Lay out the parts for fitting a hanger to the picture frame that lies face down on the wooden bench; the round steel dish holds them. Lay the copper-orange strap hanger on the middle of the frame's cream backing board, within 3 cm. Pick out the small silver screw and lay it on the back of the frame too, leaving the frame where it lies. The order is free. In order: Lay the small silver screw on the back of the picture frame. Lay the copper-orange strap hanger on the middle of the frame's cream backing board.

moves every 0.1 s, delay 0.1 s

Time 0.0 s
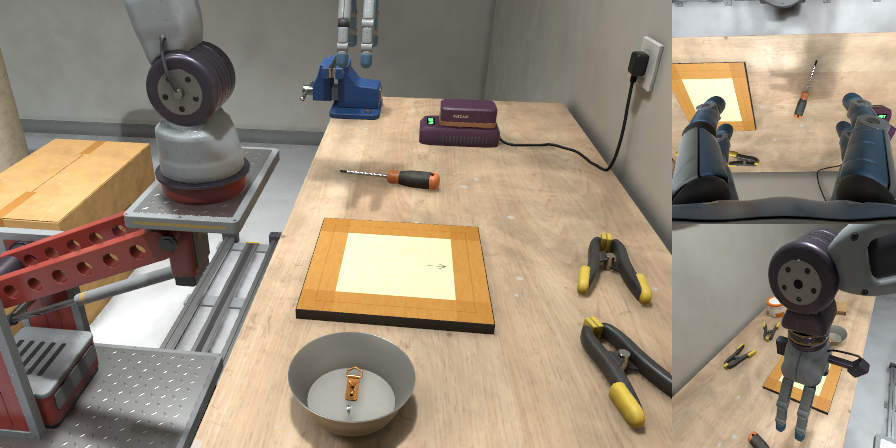C529 R510553493499600500512500599126t518426647i518574647m482574647r482426647e420464505

hold
R500502492500503500500t500504500i500496500m500496500r500504500
R499506480501506501500t500507500i500493500m500493500r500507500
R498510466501511501500t500510500i500490500m500490500r500510500
R498513454501515501500t500510500i500490500m500490500r500510500
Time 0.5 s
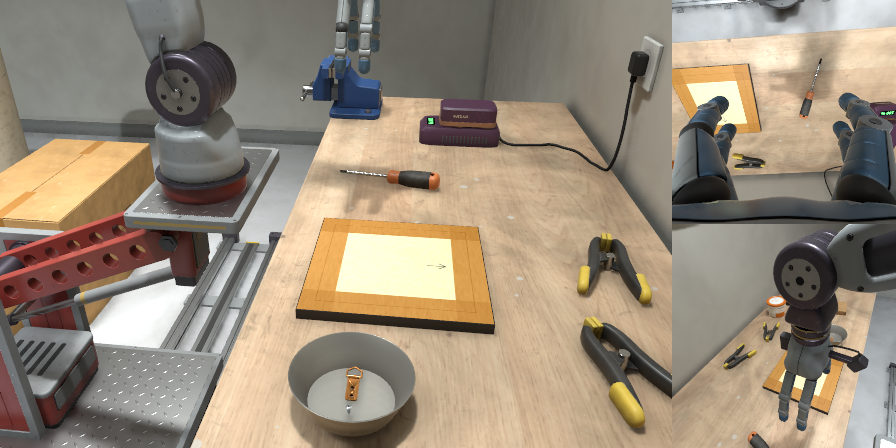C529 R509554488498600501518499598120t518432647i518568647m482568647r482432647e421463506

R498514447501516502500t500509500i500490500m500490500r500510500
R498515445501517502500t500506500i500490500m500490500r500510500
R497515445500517502500t500505500i500489500m500489500r500511500
R497515445500517502500t500505500i500489500m500489500r500511500
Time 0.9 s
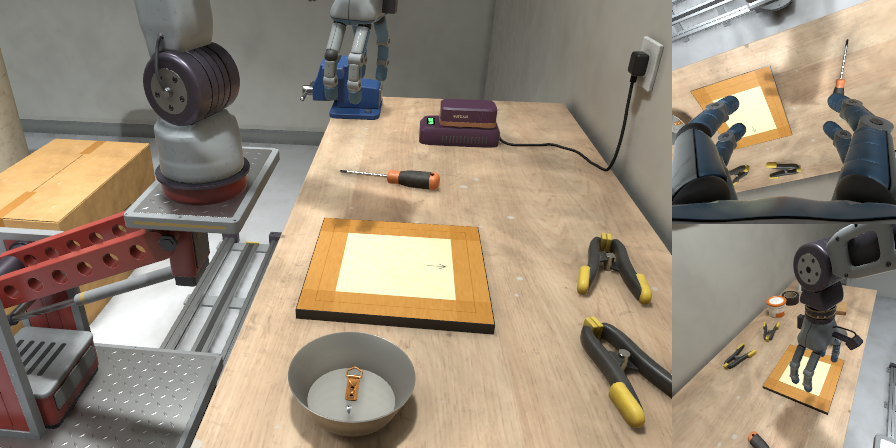C529 R508560466497600504541498591097t518443647i518555647m482555647r482445647e431462506

R498515445501518502500t500507500i500489500m500489500r500511500
R498515445501518502500t500508500i500489500m500489500r500511500
R498516444500517502500t500508500i500489500m500489500r500511500
R497515445500517502500t500508500i500489500m500489500r500511500
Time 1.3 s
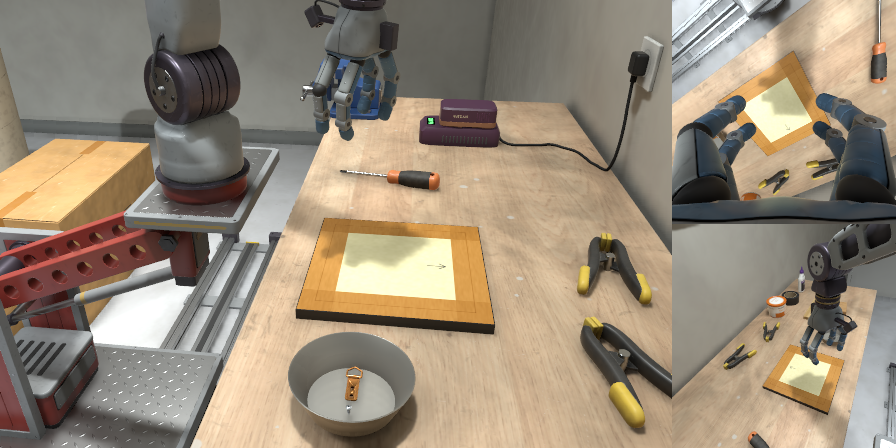C529 R507567443495600508563497578075t518451647i518542647m482542647r482458647e445462497

R497515445500518502500t500508500i500488500m500488500r500512500
R498515445501518502500t500508500i500488500m500488500r500512500
R498516445501517502500t500509500i500488500m500488500r500512500
R497516445501517502500t500510500i500488500m500488500r500512500
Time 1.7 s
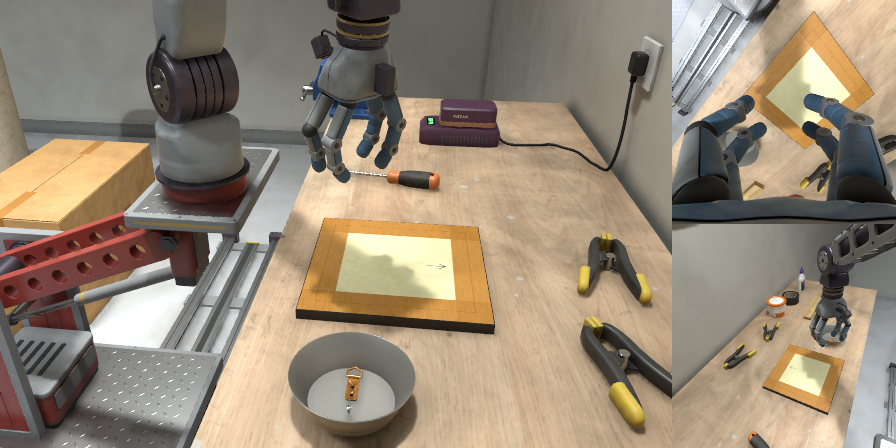C529 R506573420495599511580498559051t518461647i518528647m482528647r482472647e456466481

R497515449500518502500t500511500i500494500m500494500r500506500
R498515453500519501500t500511499i500494499m500494499r500506499
R498515457501518501500t500511499i500496499m500496499r500504499
R498517457501517501500t500511500
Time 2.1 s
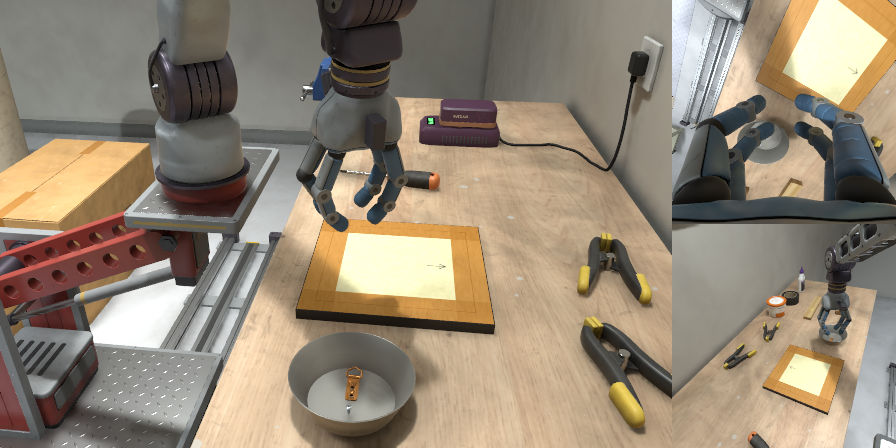C529 R505579399496599514593499536029t518475647i518519647m482519647r482481647e463472464

R498520456501515501500t500507498i500487496m500487496r500513496
R498525454501513501500t500499500i500499500m500499500r500501500
R499530455501513500500t500501500
R499532458501515500500t500506498i500494498m500494498r500506498
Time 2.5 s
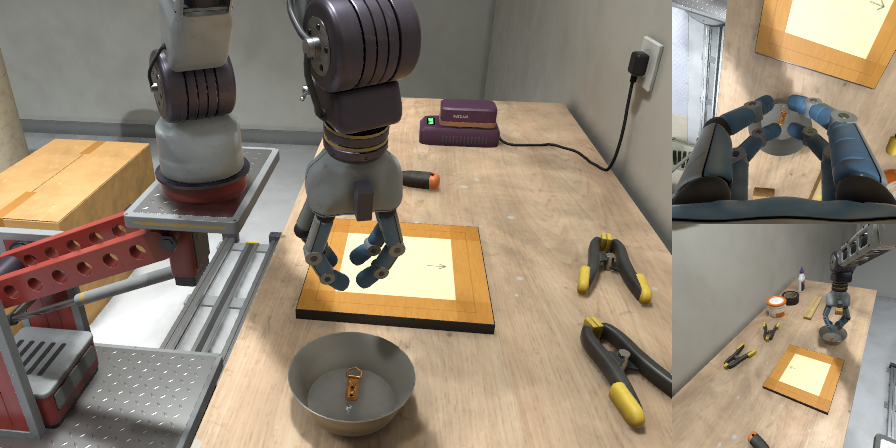C529 R504589381497598517599500515015t518481646i518512645m482512645r482488645e467482447

R499527466501514500500t500517493i500479490m500479490r500521490
R499521476501510500500t500500501i500503501m500503501r500497501
R500512487500506500500i500510504
hold
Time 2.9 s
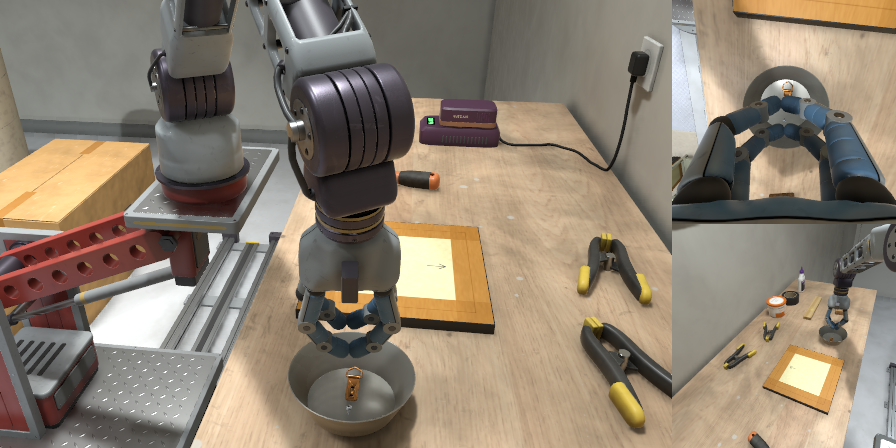C529 R504599368500598520600500498003t518488644i518507643m482509644r482491644e469494433

R500500499
hold
hold
R500503498
R501509495
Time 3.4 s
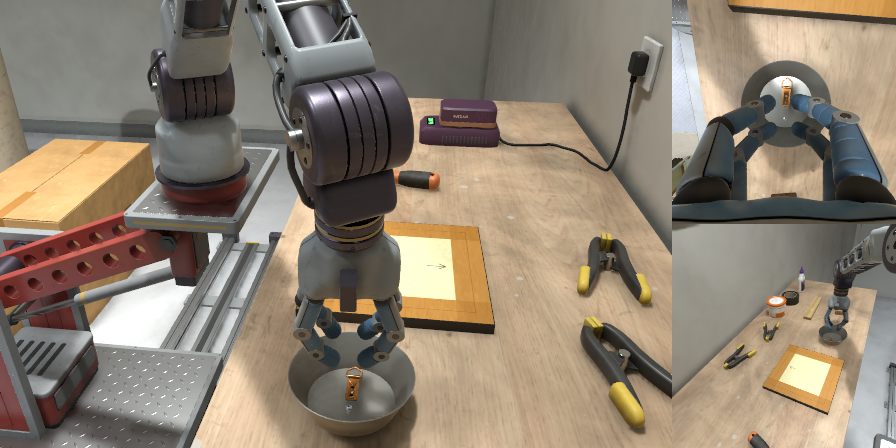C529 R504600367500598519600500497016t518484647i518516647m482516646r482484646e469495432

R501517494
R501521495
R501522497
R501519498
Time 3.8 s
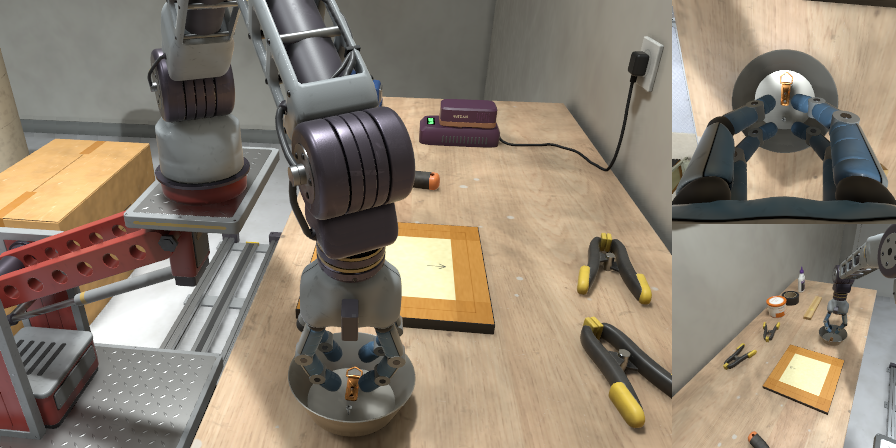C529 R504607365500598519600500497016t518484647i518516647m482516646r482484646e471499429

R500515500
R500510500
R500506500
hold
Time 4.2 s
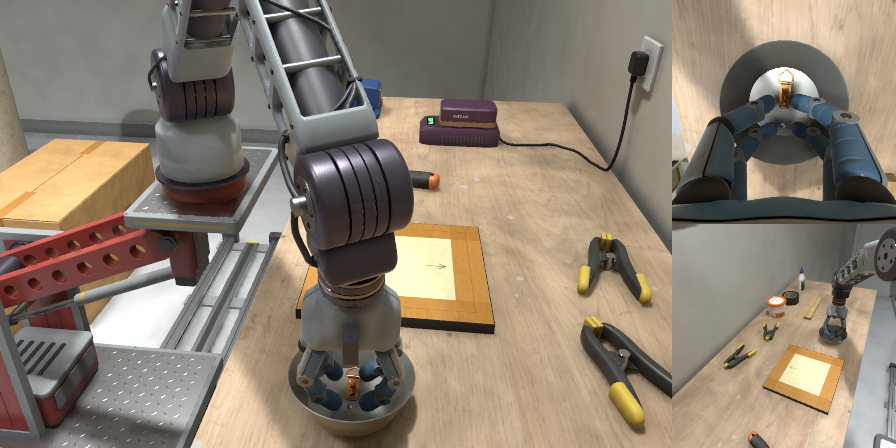C529 R505613365500598519600500497016t518484647i518516647m482516646r482484646e472502427

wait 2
R499501501
R499502502
R499504502
R499505501
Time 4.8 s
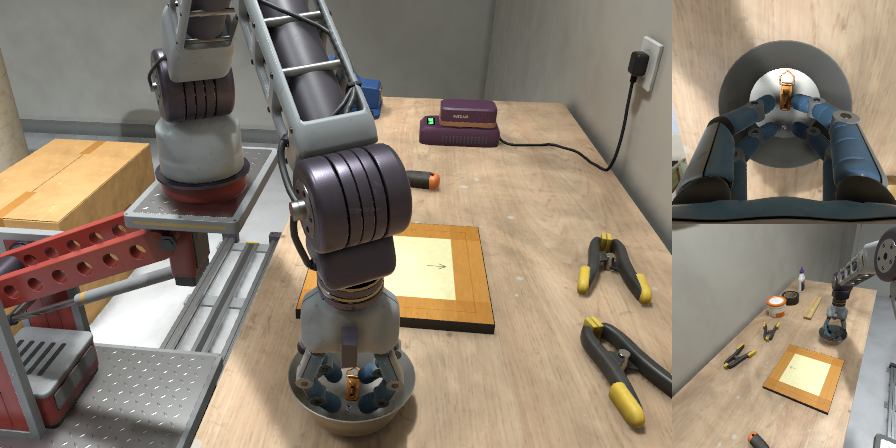C529 R504613365500598519600500497016t518484647i518516647m482516646r482484646e472502427

R500506501
R500506500
R500500500
hold
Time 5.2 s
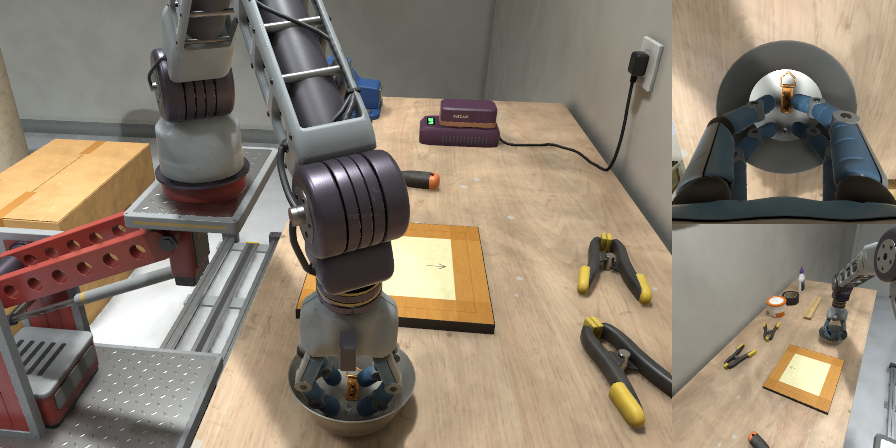C529 R504615366500598519600500497016t518484647i518516647m482516646r482484646e472502427

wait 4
R500500500
R500499500
hold
hold
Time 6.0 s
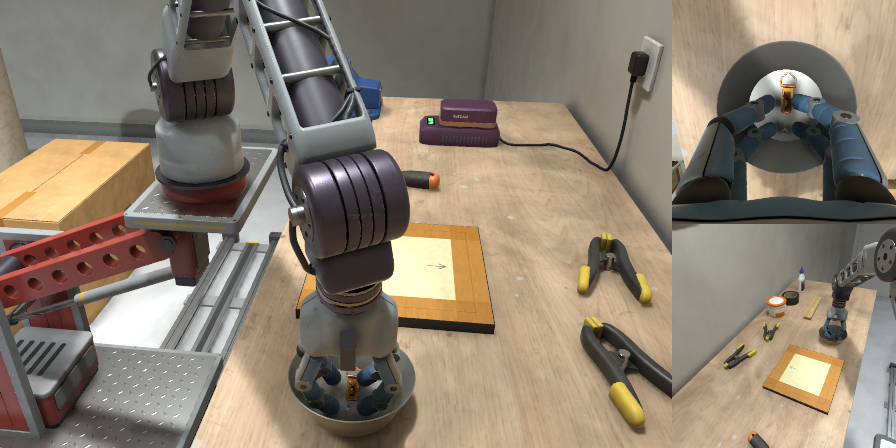C529 R504615366500598519600500497016t518484647i518516647m482517646r482483646e472502427

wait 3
R501500499
hold
R501500499
hold
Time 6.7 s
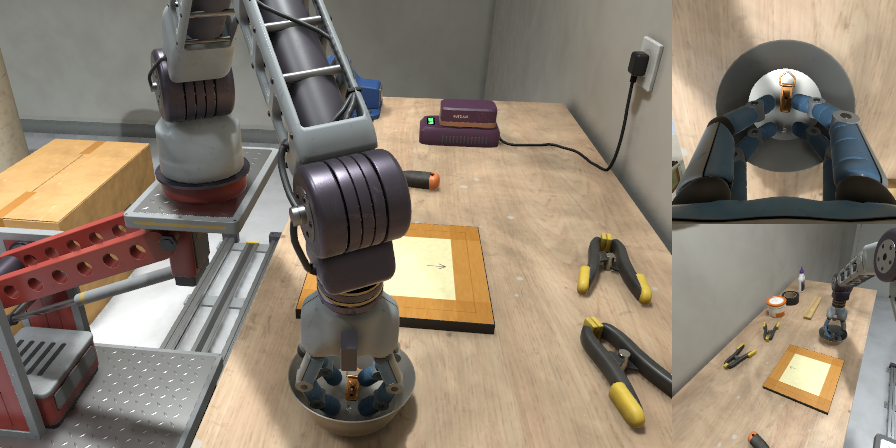C529 R504615365500598519600500497016t518484647i518516647m482517646r482483646e472502427

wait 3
Rt500504500i500497500m500497500r500503500
Rt500505500i500495500m500495500r500505500
hold
Ri500498499m500498499r500502499
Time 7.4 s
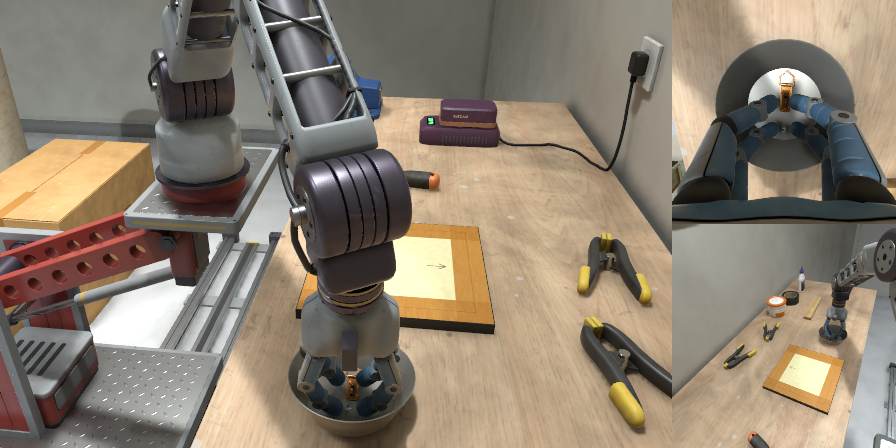C529 R504615365500598519600500497009t518488647i518513647m482513647r482486647e472502426

Rt500501499i500498499m500499499r500502499
Rt500501500i500499500m500499500r500501500
Rt500501500i500499500
hold
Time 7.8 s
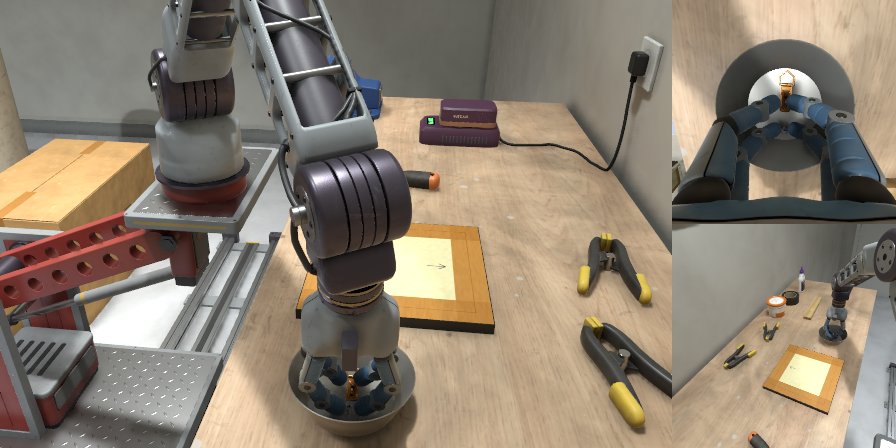C529 R504615365500598519600500497006t518489646i518511646m482512646r482488646e472502426

Ri500499500m500499500r500501500
Ri500500501
Rt500499500
hold
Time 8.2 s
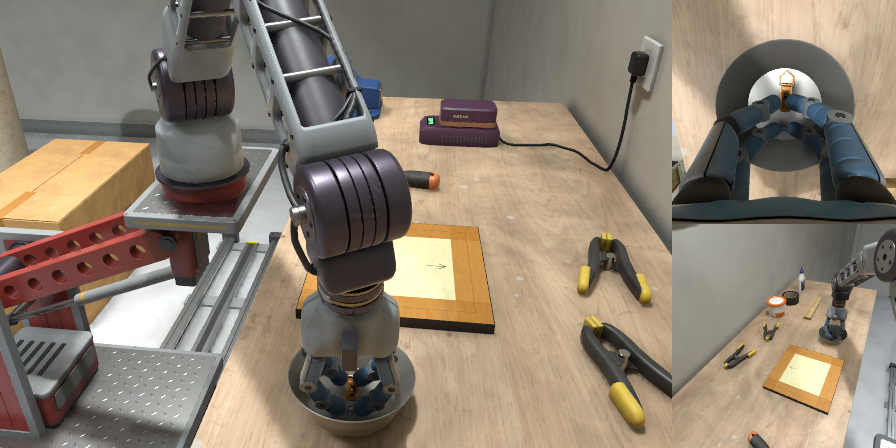C529 R504615365500598519600500497005t518490646i518510646m482511646r482489646e472502426

hold
Rt500504500i500496499m500497500r500503500
Ri500494499m500496500r500504500
Rt500505500m500496500r500504500
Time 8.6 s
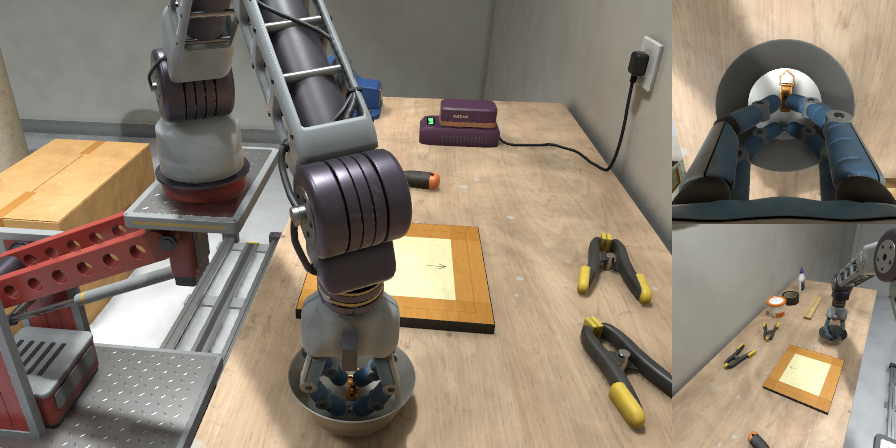C529 R504615365500598519600500497002t518491646i518509647m482510646r482490647e472502426

Rt500501500i500499500m500499500r500502500
Ri500499499m500498499r500503499
Rt500500499
hold
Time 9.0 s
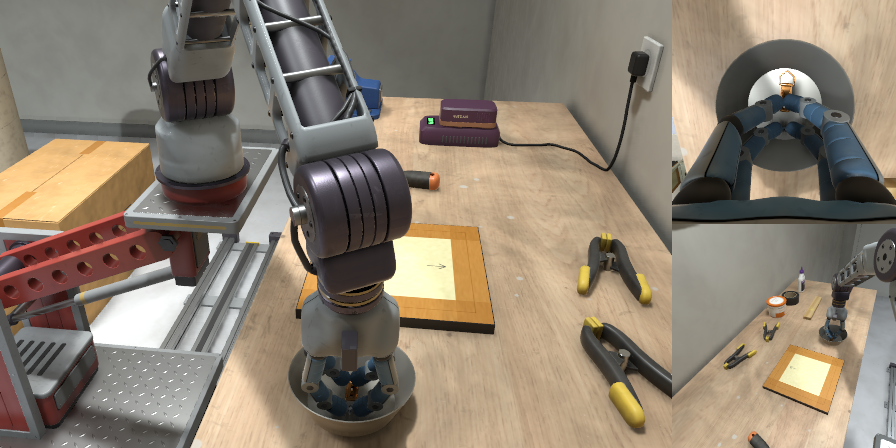C529 R504615365500598519600500497000t518492647i518507646m482510647r482490647e472502426

hold
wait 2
R500493500
R500485500
R501474502
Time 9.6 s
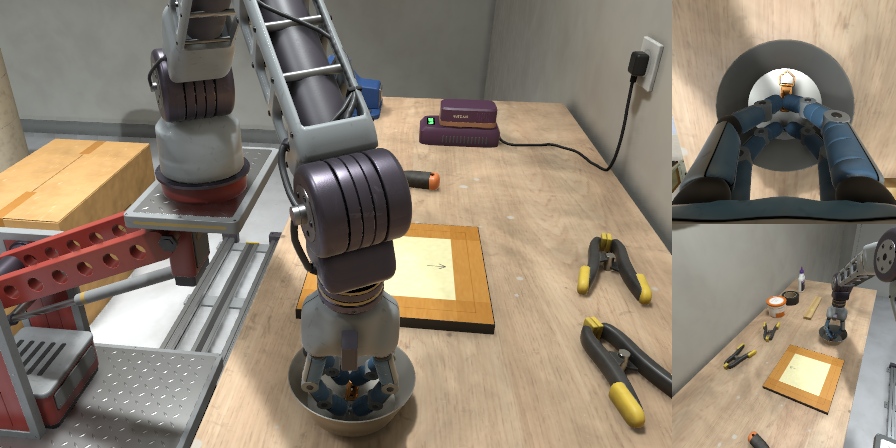C529 R504614365500598519600500497000t518492646i518507646m482510647r482490647e472502427

R504468507
R510470521
R516479535500501500500
R521489543
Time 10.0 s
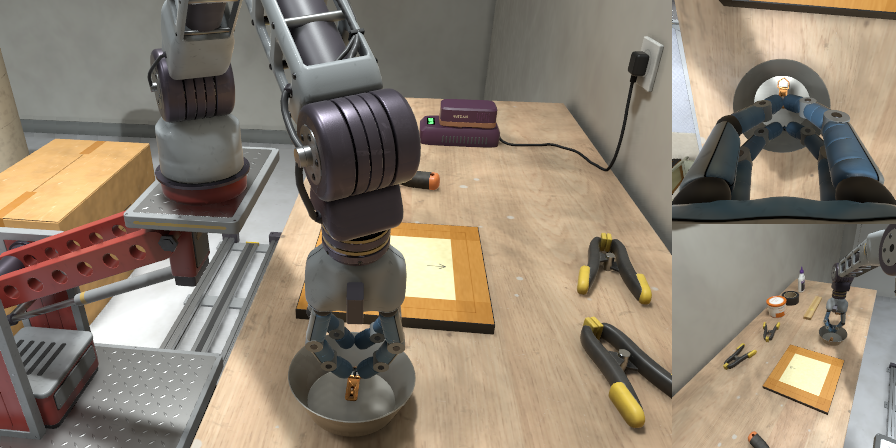C529 R506602369500598519600500497000t518492646i518507646m482510647r482490647e471495433

R522497545501501500500
R522501546501501500500
R522501547
R522501547500501500500
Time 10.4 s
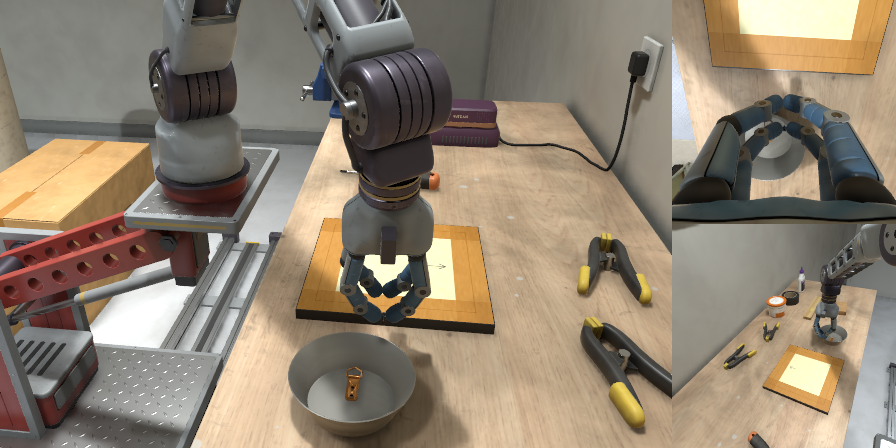C529 R514600385501598519600500495000t518492646i518507646m482510647r482490647e473487444

R522501546500502500500
R522501546
R522501546501501499500
R522502547501501499500
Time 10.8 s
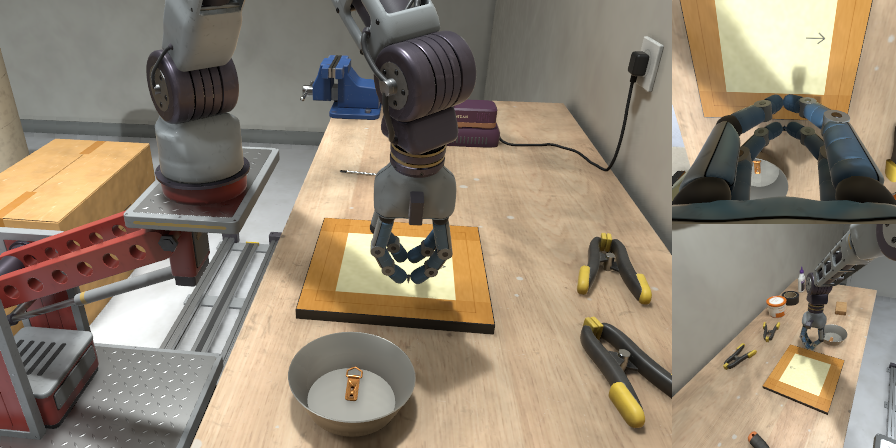C529 R524600407501598518600501493000t518492646i518507646m482510647r482490647e476481455

R522506544
R518515536501501500500
R513522526
R507522516500501500500
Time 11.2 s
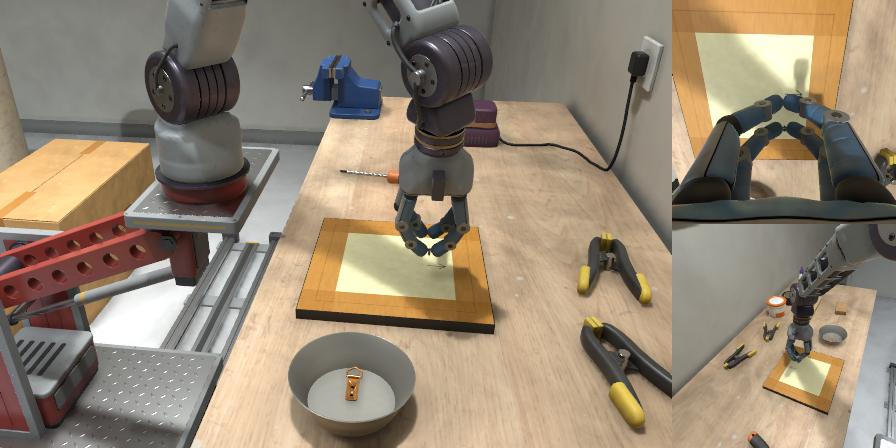C529 R533603425501598519600500492000t518492646i518507646m482510647r482490647e480479463

R503517507
R501509502
hold
hold
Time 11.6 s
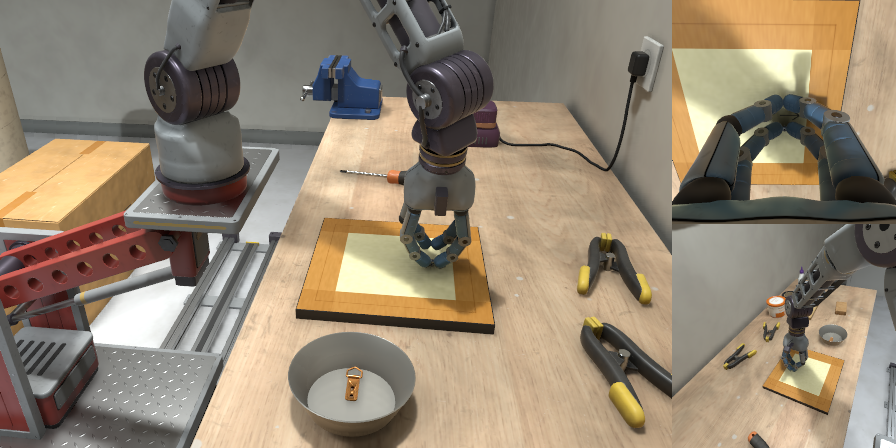C529 R535610430501598519600500491000t518492646i518507646m482510647r482490647e484481462

hold
R500501500r500502499
R500504500
R500506500m500498499
R500506500
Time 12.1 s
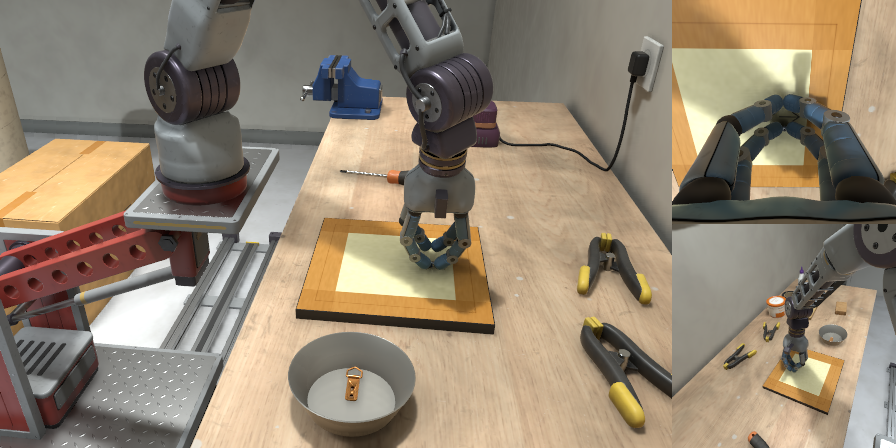C529 R535611430501598519600500491000t518492646i518507646m482510647r482490647e484482462

R500500500
Ri500499500
Ri500499500
Ri500499500
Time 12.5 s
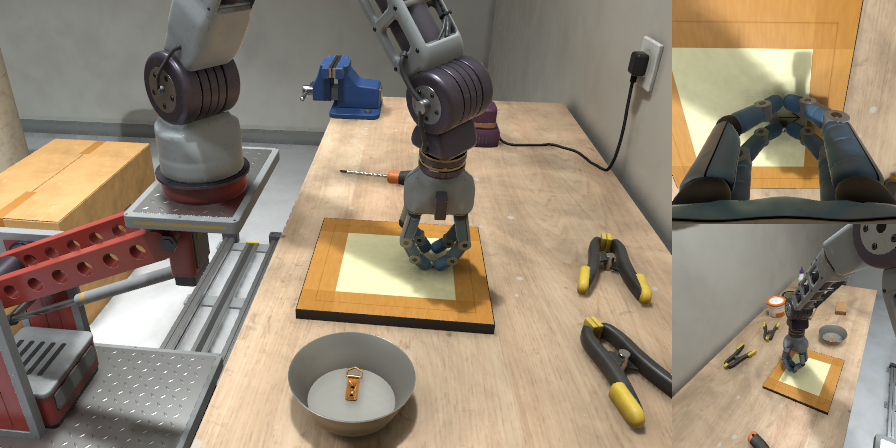C529 R535612430501598519600500491000t518492646i518507646m482510646r482491647e485482462

Ri500500499
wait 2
Rt500499500i500501500m500500499r500500499
Rt500495501i500505501m500503500r500497500
Rt500492500i500508501m500506500r500494500
Ri500508501
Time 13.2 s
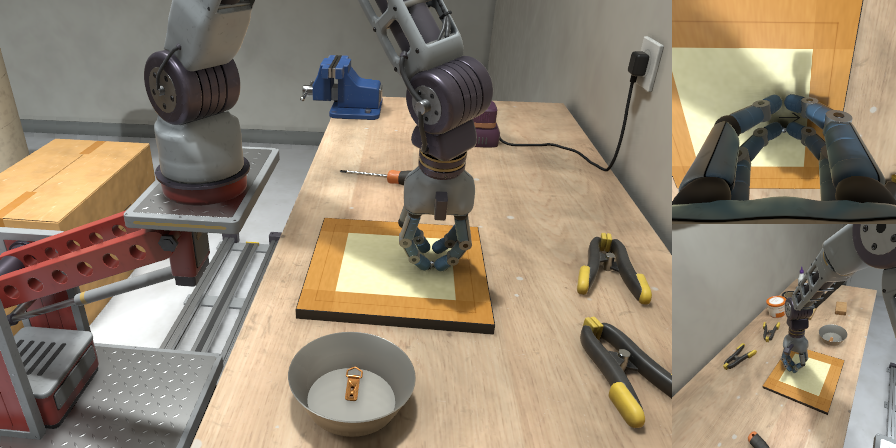C529 R535612430502598519600500491005t518489647i518510646m482511646r482489646e485482462

Rt500496500r500496500
hold
hold
Rm500501500r500499500
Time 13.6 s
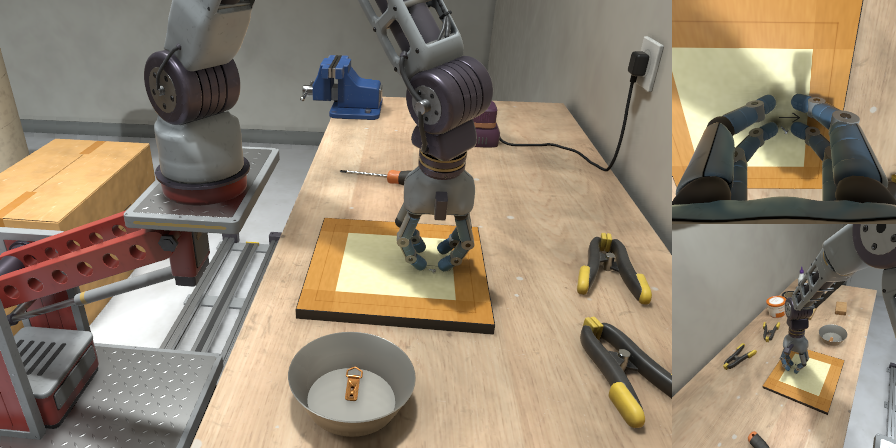C529 R535612430502598519600500491016t518484646i518516647m482516646r482484646e485482462

R500493500
R500484500
R495476491498500500500
R489473478496501500500
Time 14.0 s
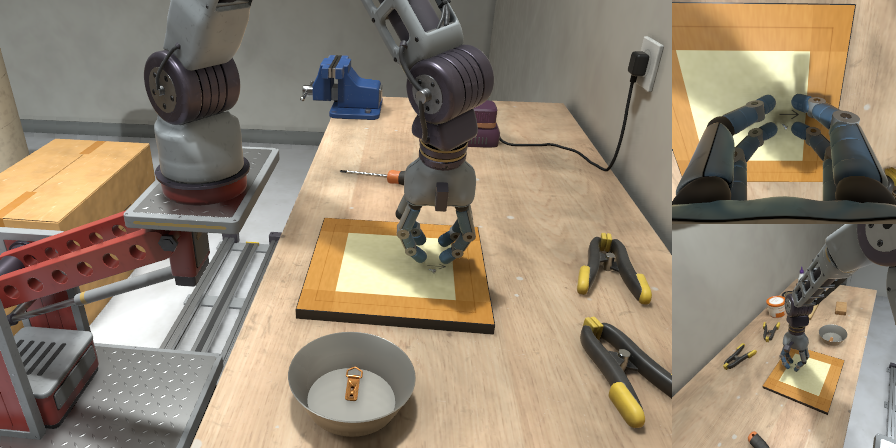C529 R535607430502598519600500491017t518484647i518516647m482516646r482484646e483481463

R483480464495501501500
R479492456495501501500
R477500451495501501500
R475500450494502501500
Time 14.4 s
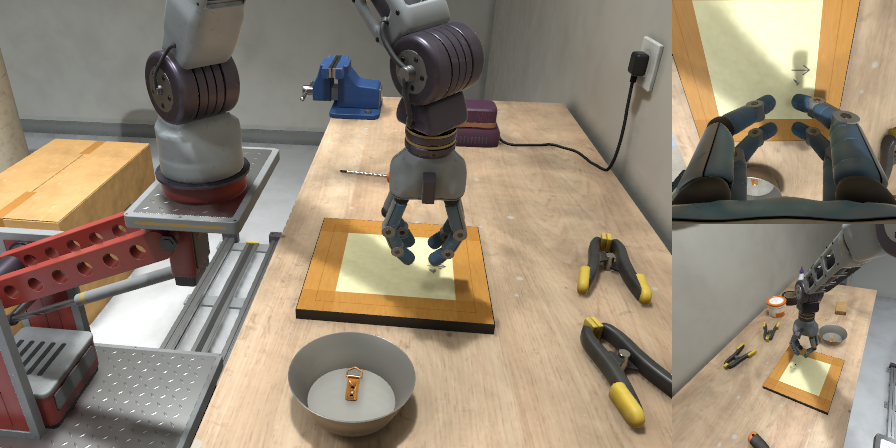C529 R527601414501599512599500490017t518484647i518516647m482516646r482484646e477478462

R476501450494502501500
R476501450494501501500
R476501450494501501500
R476500451494501501500
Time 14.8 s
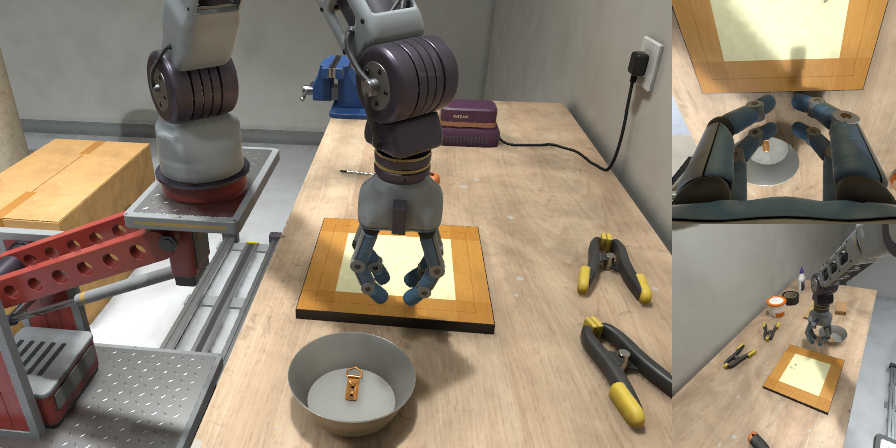C529 R519601395501600505599500488017t518484647i518516647m482516646r482484646e474481453

R477501452494502501500
R477501453494501501500
R481501461495501501500
R486500471496501501500
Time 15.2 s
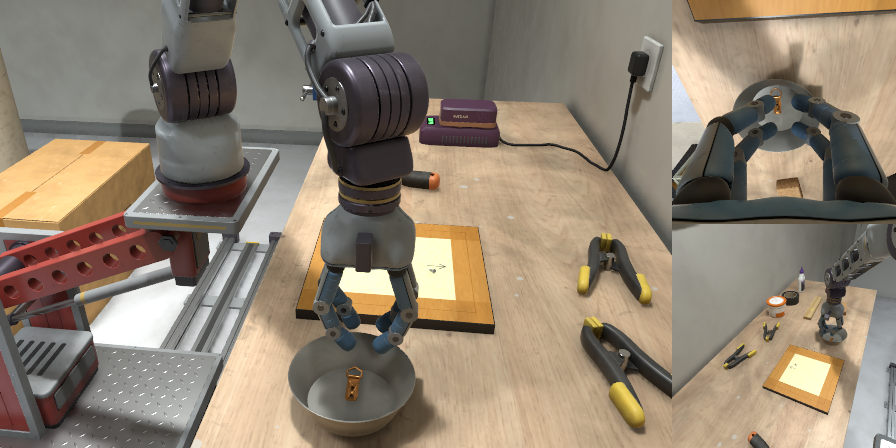C529 R508601372499600496599500486017t518484647i518516647m482516646r482484646e471485445

R493500484
R496500494498500500500
hold
hold
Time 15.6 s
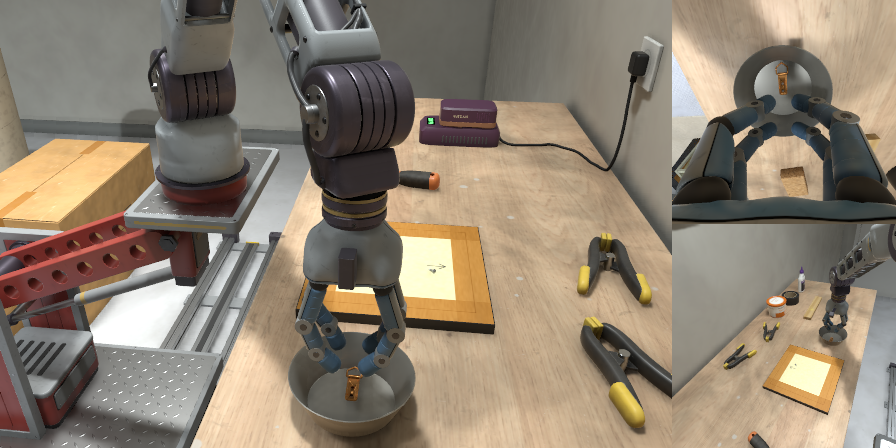C529 R505602366499600493599500485017t518484647i518516647m482516646r482484646e469487441

R501510500
R500520499500499500500
R500528499
R499527499500498500500
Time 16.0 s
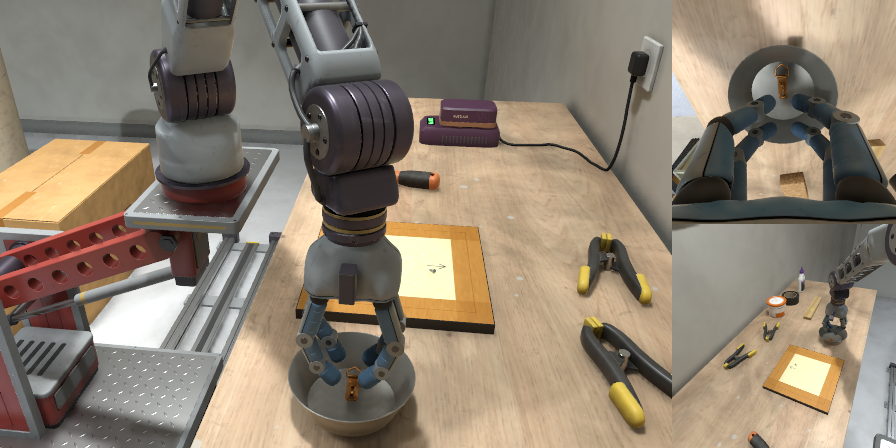C529 R505607366499600493599500486017t518484647i518516647m482516646r482484646e470489440

R500523499
R500515499
R500508500
hold
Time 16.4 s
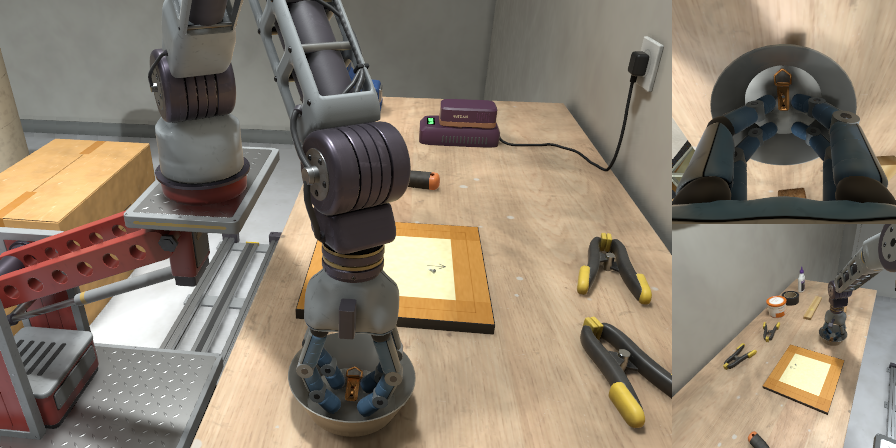C529 R505615366499600493599500487017t518484647i518516647m482516646r482484646e472493436

hold
Rt500503500i500496500m500497500r500503500
Rt500505500i500495500m500496500r500505500
Ri500495500m500496500
Rt500505500i500495500m500496500r500505500
Rt500505500i500495500m500496500r500505500
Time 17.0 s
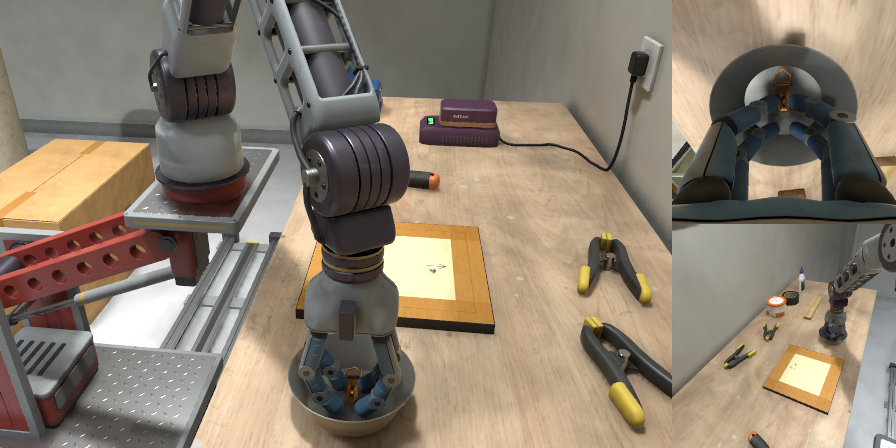C529 R505616366499600493599500487010t518487647i518513647m482514646r482487647e472493436

Rt500505500i500495500m500496500r500505500
Rt500505500i500495500m500495500r500505500
Ri500495500m500495500r500505500
Rm500495500r500503500
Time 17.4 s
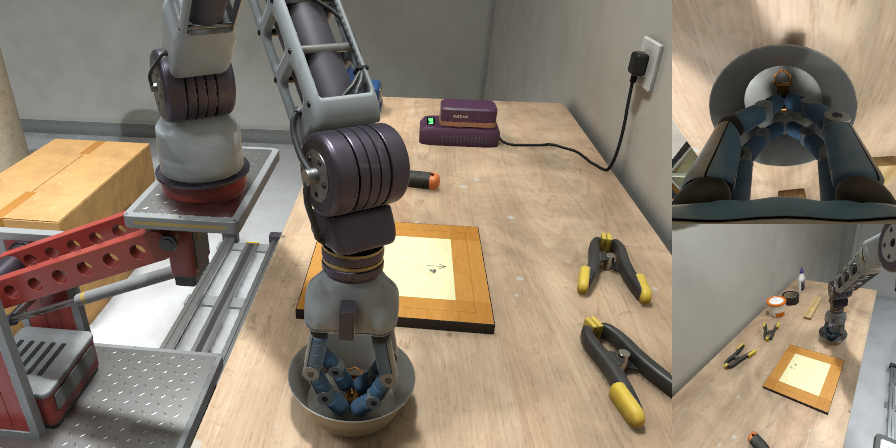C529 R505615366499600493599500487000t518494647i518508647m482509646r482493647e472493436

Rt500503498i500494497m500496498r500505497
R499502500t500505497i500492496m500494496r500507496
hold
hold
Rm500495498
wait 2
R500494500
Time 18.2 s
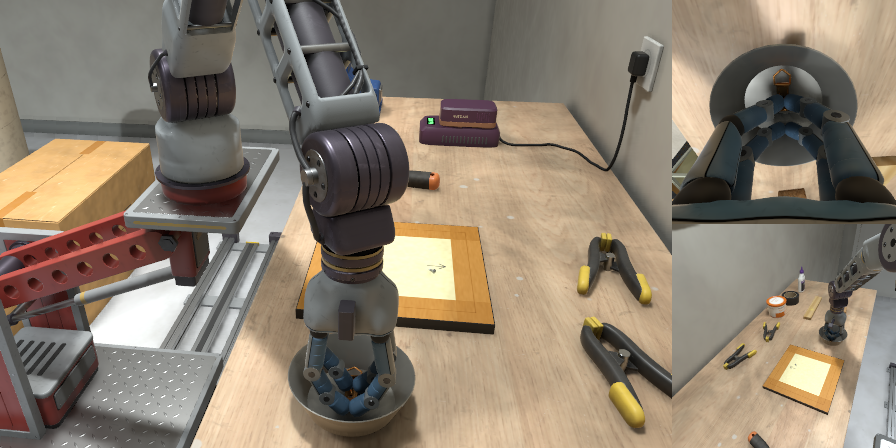C529 R505615366499600493599500487000t518494647i518508647m482507646r482495646e472493436

R500486500
R501473502
R503467508
R507469522
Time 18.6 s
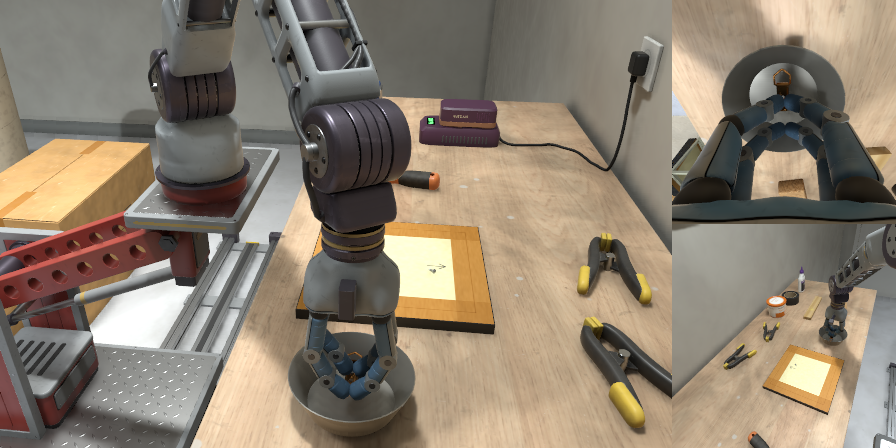C529 R505608366499600493599500487000t518494647i518507647m482507646r482495646e471490438

R511479537
R513490546
R514498549
R515502551
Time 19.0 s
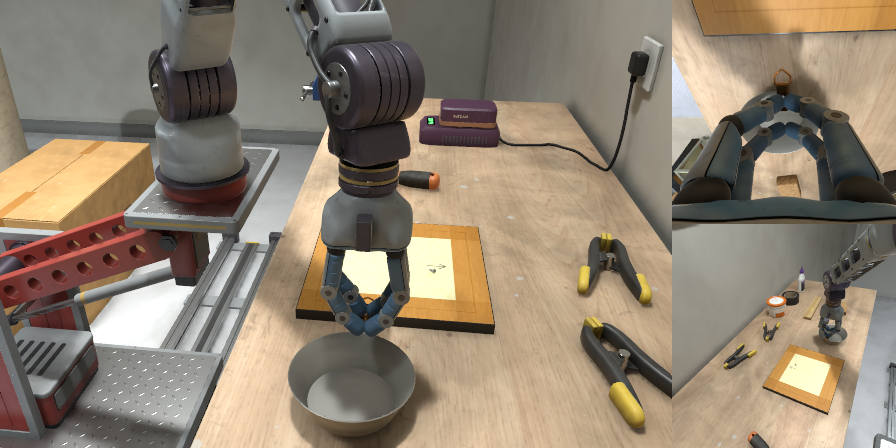C529 R509600382499600493599500488000t518494647i518507647m482507646r482495646e470482450

R515502551
R514503550
R514503550
R515504550
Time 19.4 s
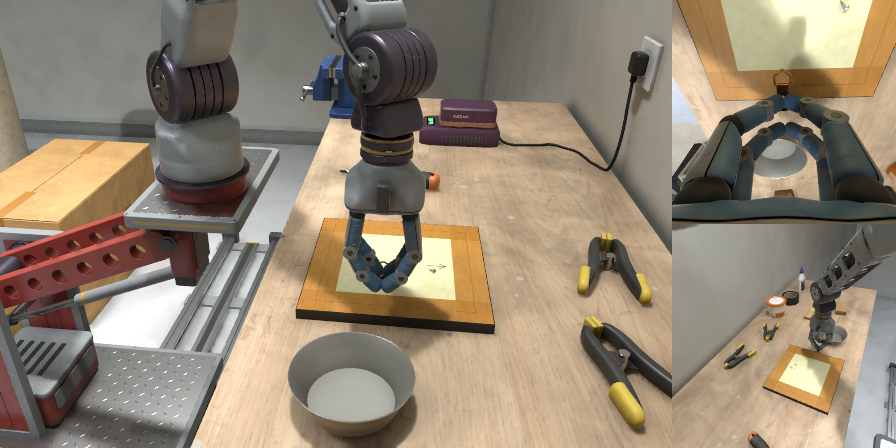C529 R515601403499600492599500487000t518494647i518507647m482507646r482495646e471476461

R514507549
R511515540
R508522529
R505523517
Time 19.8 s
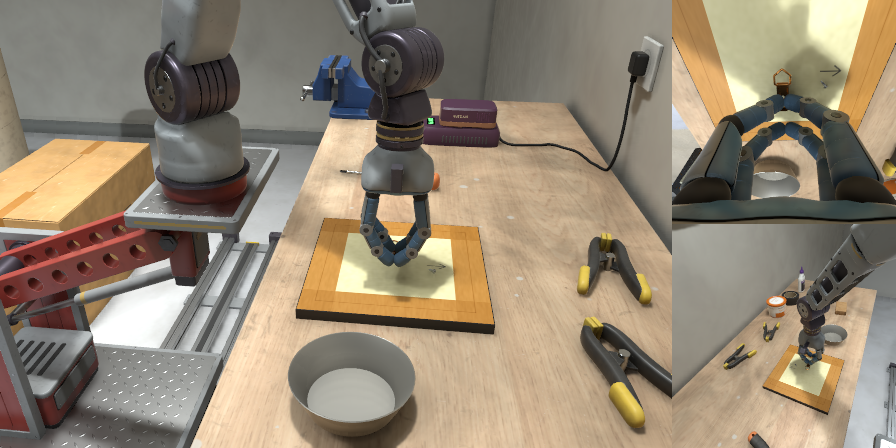C529 R521606422499600492599500487000t518494647i518507647m482507646r482495646e473473470

R503518508
R501510502
hold
hold
